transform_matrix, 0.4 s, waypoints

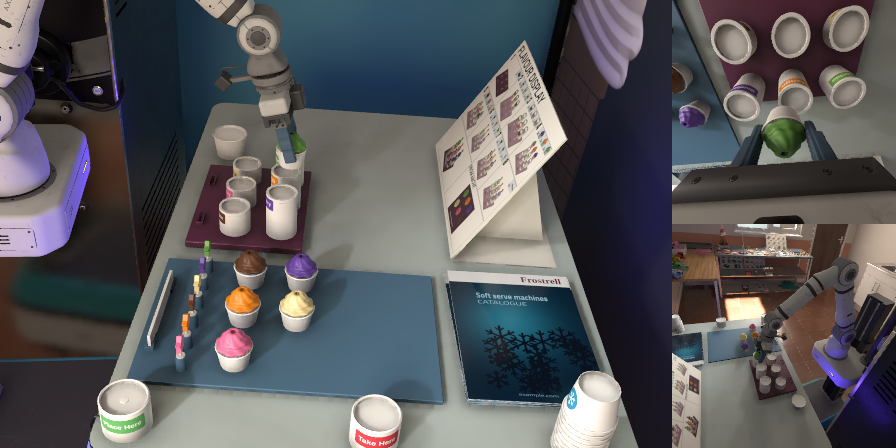R 575 -52 157, 25 -4 -97, 14 99 0, 53. Camera 495 -1275 853, 11 81 -57, 99 -10 6
matrix: -0.957 0.142 0.255 0.575 0.137 0.990 -0.036 -0.052 -0.257 0.001 -0.966 0.157; gripper: 0.053

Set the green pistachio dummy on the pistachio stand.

matrix: -0.958 0.128 0.255 0.579 0.124 0.992 -0.034 0.039 -0.257 0.000 -0.966 0.145; gripper: 0.048
